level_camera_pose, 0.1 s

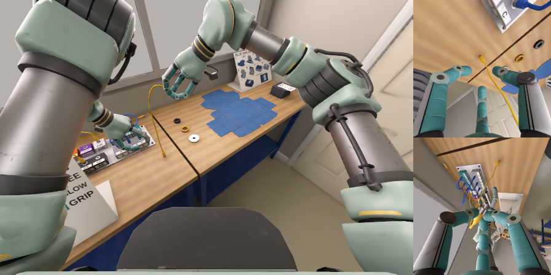R -113 224 423, -64 77 6, -9 0 -100, 7, tips 0 -15 146, 6 8 142, -6 8 142. L -273 421 386, 35 91 23, -39 -8 92, 45, tips 0 30 147, 26 -15 147, -26 -15 147. Base. Head 0 46. Camera 578, 0 72 69, 100 0 0
R472556356436577506491500400007t500500500i500500500m500500500 L432605346535591523461492592045t500500500i500500500m500500500 B500500500 E500500

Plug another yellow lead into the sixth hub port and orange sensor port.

R472556356436577506491500400006t500522488i484485486m517485486 L433615348535591523461491592045
